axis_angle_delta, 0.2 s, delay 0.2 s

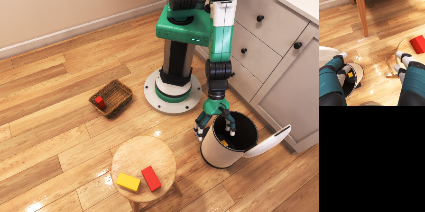R 618 259 619, 51 22 -83, 42 -91 2, 114, tips 18 -65 147, 18 64 147, -18 64 147, -18 -65 147. Camera 980 121 1300, -52 -12 -84, -26 97 2

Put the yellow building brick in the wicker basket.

position: 6.6 -9.5 -1.7; rotation: 0.10 0.34 -0.94 10.7; thumb: 0.0 0.0 0.0; index: 0.0 0.0 0.0; middle: 0.0 0.0 0.0; ring: 0.0 0.0 0.0
